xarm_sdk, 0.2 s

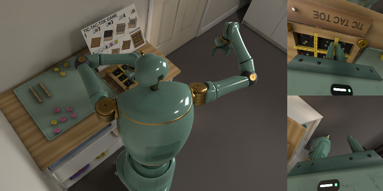R 405 -510 204, 0 0 -100, -17 -99 0, 75. L 417 35 56, 0 1 -100, -49 87 0, 9. Base. Camera -499 257 1386, 50 -17 -85, -23 -97 5
right.set_servo_cartesian([404.9, -509.5, 203.5, -180.0, -0.2, -9.8])
right.set_gripper_position(582)
left.set_servo_cartesian([417.3, 34.5, 55.9, 179.8, 0.4, -150.8])
left.set_gripper_position(70)
base.move(0.0, 0.0, 0.0)

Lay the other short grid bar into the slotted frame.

right.set_servo_cartesian([404.8, -509.4, 203.6, -180.0, -0.2, -9.8])
left.set_servo_cartesian([417.5, 35.3, 55.0, 179.8, 0.1, -150.7])
left.set_gripper_position(2)
base.move(0.0, 0.1, 0.0)
